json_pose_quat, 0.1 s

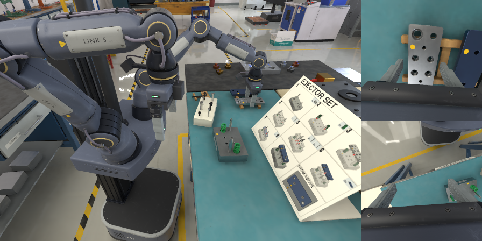R 302 -242 281, 0 0 -100, 0 100 0, 110. L 590 325 31, 0 0 -100, -25 97 0, 78. Base. Camera 433 -616 589, -19 76 -62, 97 22 -2
{"right": {"position": [0.302, -0.242, 0.281], "rotation": [0.001, 0.000, -1.000, 0.000], "gripper": 0.110}, "left": {"position": [0.590, 0.325, 0.031], "rotation": [0.001, -0.125, 0.992, 0.002], "gripper": 0.078}, "base": [0.000, 0.000, 0.000]}

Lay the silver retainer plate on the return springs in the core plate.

{"left": {"position": [0.590, 0.324, 0.031], "gripper": 0.038}}
